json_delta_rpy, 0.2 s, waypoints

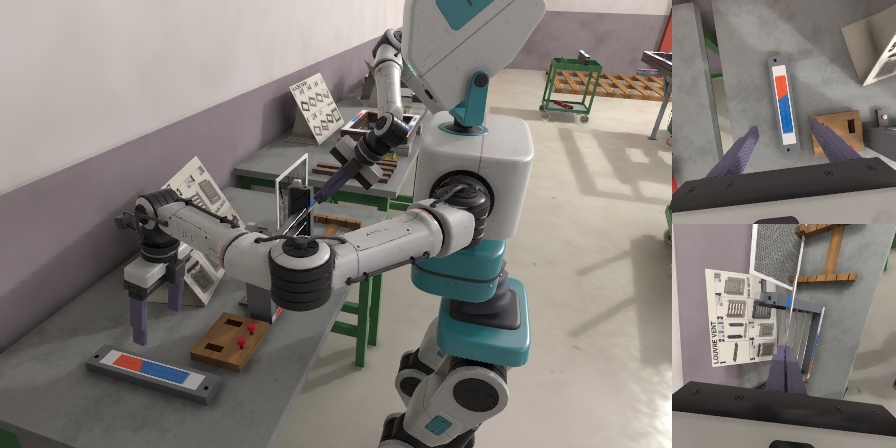R 395 -37 282, 66 -1 -75, -75 0 -66, 1. L 581 399 173, 20 0 -98, 0 -100 0, 95. Base. Camera 47 966 772, 26 -84 -47, -95 -30 2

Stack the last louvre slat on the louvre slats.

{"right": {"position": {"x": 2.3, "y": 38.9, "z": 9.9}, "rotation": {"roll": 0.4, "pitch": -11.9, "yaw": 0.1}, "grip": 0.00}, "left": {"position": {"x": 0.0, "y": 0.1, "z": 0.4}, "rotation": {"roll": -0.1, "pitch": 0.3, "yaw": 0.5}}, "base": {"forward": 0.1, "left": 0.0, "turn_left": 0.0}}
